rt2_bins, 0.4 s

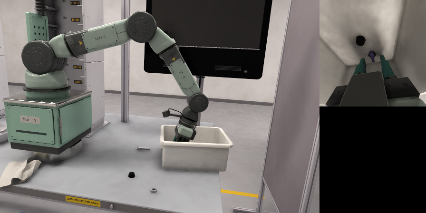R 475 47 35, -33 -6 -94, 19 -98 0, 44. Camera 566 -804 426, -17 96 -24, 98 19 4

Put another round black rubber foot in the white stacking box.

0 130 126 175 127 126 128 137
